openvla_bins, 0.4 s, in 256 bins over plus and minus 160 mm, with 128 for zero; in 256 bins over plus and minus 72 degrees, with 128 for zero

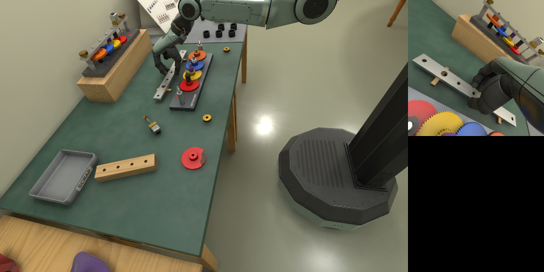R -133 -263 824, 12 60 79, -96 -13 25, 24, tips 20 33 148, 31 76 150, 8 76 149, -13 49 70. Base. Camera 1310, -15 -61 -78

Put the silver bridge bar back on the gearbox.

126 117 114 128 128 128 21 128 128 128 128 128 128 128 128 128 128 128 127 128 128 128
